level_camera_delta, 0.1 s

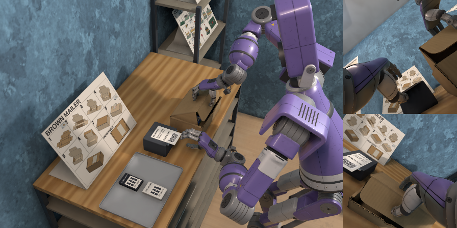R 146 1114 1279, -10 99 4, -90 -10 43, 60, tips 16 16 125, 21 91 125, 4 91 125, -12 88 121. L 64 1157 1081, -86 35 38, 31 94 -15, 48, tips 15 -16 125, 21 -79 126, 4 -78 125, -12 -78 122. Base. Camera 2067, 0 68 73, 100 0 0

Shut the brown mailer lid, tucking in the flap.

R500504501501500502485t500508499i500498500m500497500r500501500 L500500500500500500499t500501500i500500500m500500500r500500500
